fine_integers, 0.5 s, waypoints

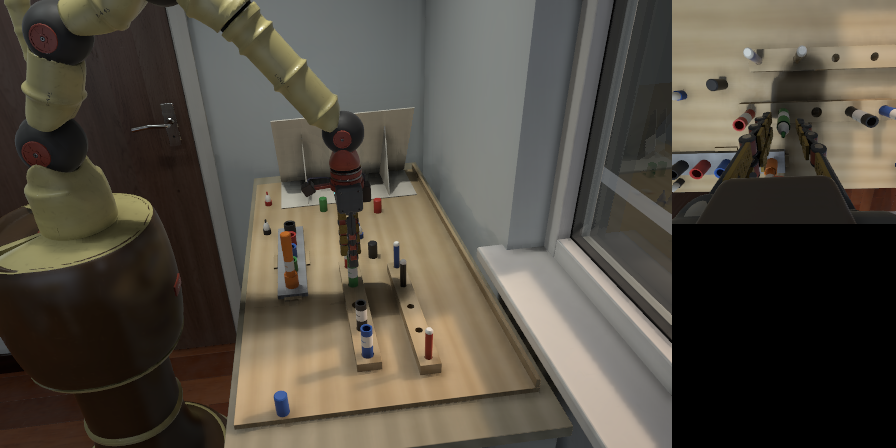R 617 -87 120, 1 0 -100, 0 -100 0, 38. Base. Camera 526 -1025 732, 6 87 -49, 99 -10 -7
61708,-8724,12040,-31392,-41,-126,3802,0,0,0

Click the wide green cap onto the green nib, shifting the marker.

61624,-8631,16319,-31393,-42,-121,3805,18,-6,1
